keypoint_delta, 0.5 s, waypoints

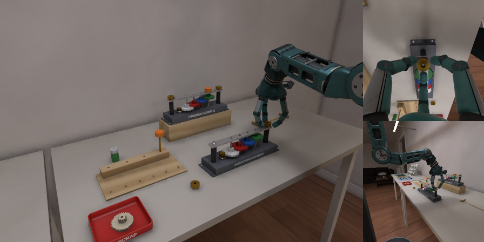R 292 350 771, 1 100 -1, -3 -1 -100, 34, tips 0 -26 153, 22 13 153, -22 13 153. Base. Camera 1257, -1 40 92, 100 3 0

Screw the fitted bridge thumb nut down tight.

R501500500493499491506500513t500506500i495497500m505497500 B500500500
